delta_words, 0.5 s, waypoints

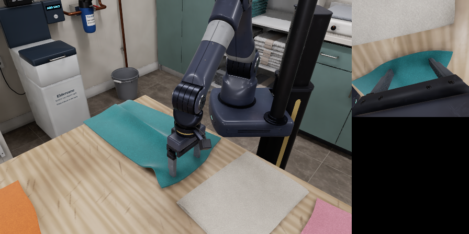R 32 568 567, -1 100 1, -69 0 -73, 97. Camera 584, 0 58 82, 100 -1 0

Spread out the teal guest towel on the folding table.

R right 21 down 8 near 18 tipaway 0
